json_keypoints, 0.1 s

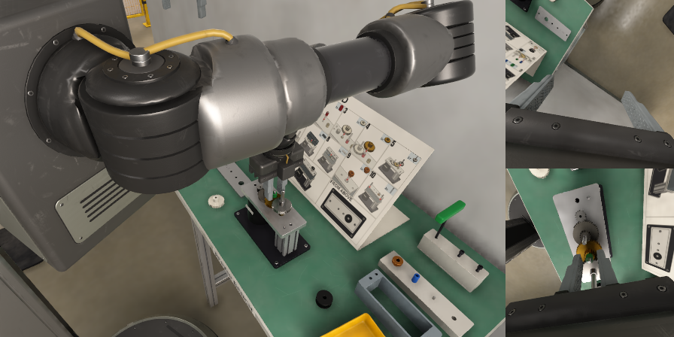R 388 -214 976, 0 0 -100, 91 -41 0, 24. L 582 188 1256, 0 0 -100, 0 100 0, 110. Base. Camera -92 -473 1554, 61 41 -68, 55 -83 0
{"right": {"points": [388.5, -213.4, 1095.6, 368.3, -204.8, 975.6, 408.4, -222.8, 975.6]}, "left": {"points": [582.4, 188.1, 1376.5, 582.4, 253.1, 1256.5, 582.4, 123.1, 1256.5]}, "base": [0.0, 0.0, 0.000]}

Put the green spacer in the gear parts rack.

{"right": {"points": [388.5, -213.4, 1095.7, 371.0, -206.0, 975.7, 405.7, -221.6, 975.7]}, "left": {"points": [582.4, 188.1, 1376.4, 582.4, 253.1, 1256.4, 582.4, 123.1, 1256.4]}}
